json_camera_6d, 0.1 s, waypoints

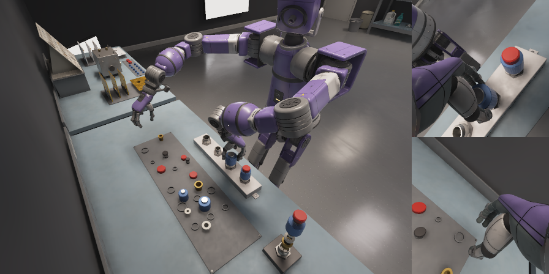R -286 -73 1058, 2 76 65, -72 46 -51, 50, tips 15 14 124, 24 79 125, 6 79 125, -10 40 66. L 112 90 983, -22 78 58, -95 -2 -32, 51, tips 14 -13 124, 24 -79 125, 6 -79 126, -10 -42 56. Base. Camera 789, -2 -76 -65
{"right": {"position": [-0.286, -0.073, 1.058], "rotation": [0.689, 0.462, -0.558, -0.725, 0.460, -0.513], "gripper": 0.050, "thumb": [0.015, 0.014, 0.124], "index": [0.024, 0.079, 0.125], "middle": [0.006, 0.079, 0.125], "ring": [-0.010, 0.040, 0.066]}, "left": {"position": [0.112, 0.090, 0.983], "rotation": [0.242, 0.622, -0.745, -0.946, -0.020, -0.324], "gripper": 0.051, "thumb": [0.014, -0.013, 0.124], "index": [0.024, -0.079, 0.125], "middle": [0.006, -0.079, 0.126], "ring": [-0.010, -0.042, 0.056]}, "base": [0.000, 0.000, 0.000]}

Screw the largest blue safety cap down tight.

{"right": {"position": [-0.286, -0.073, 1.057], "rotation": [0.691, 0.459, -0.559, -0.723, 0.463, -0.513], "gripper": 0.050, "thumb": [0.015, 0.014, 0.124], "index": [0.024, 0.079, 0.125], "middle": [0.006, 0.079, 0.125], "ring": [-0.010, 0.040, 0.066]}, "left": {"position": [0.112, 0.089, 0.983], "rotation": [0.636, 0.492, -0.595, -0.752, 0.220, -0.622], "gripper": 0.059, "thumb": [0.014, -0.009, 0.124], "index": [0.024, -0.083, 0.125], "middle": [0.006, -0.083, 0.126], "ring": [-0.010, -0.041, 0.061]}, "base": [-0.001, 0.000, 0.000]}
